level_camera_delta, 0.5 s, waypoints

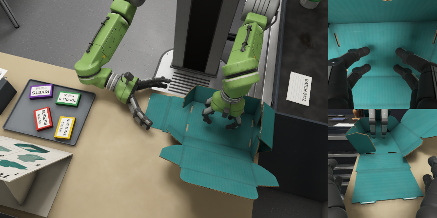R -1 806 445, 90 26 -34, -34 -4 -94, 126, tips 18 -86 139, 18 86 139, -18 86 139, -18 -86 139. L 197 800 388, 0 100 0, 95 0 -30, 45, tips 18 31 147, 18 -30 146, -18 -31 146, -18 30 147. Base. Camera 841, 2 88 47, 100 -2 0

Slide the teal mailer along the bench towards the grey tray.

R477472502536503495500t500485488i500516489m500516489r500483489 L516522499500494500524t500512500i500488500m500488500r500513500 B500500500
